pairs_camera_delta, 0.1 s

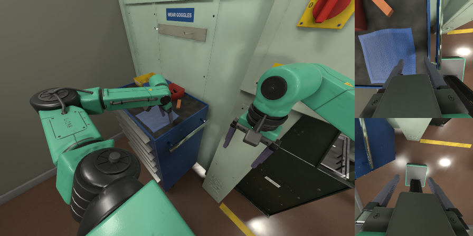R 192 109 365, 0 74 67, 67 50 -55, 80. L -56 0 658, 8 57 82, 69 56 -46, 56. Camera 502, 0 -74 -68

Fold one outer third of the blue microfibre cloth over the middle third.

R: position x=+0 y=+0 z=+0 rotation rx=+0.1 ry=+0.0 rz=+0.0 | L: position x=+0 y=+11 z=+11 rotation rx=-0.1 ry=+0.0 rz=+0.0 grip=-25
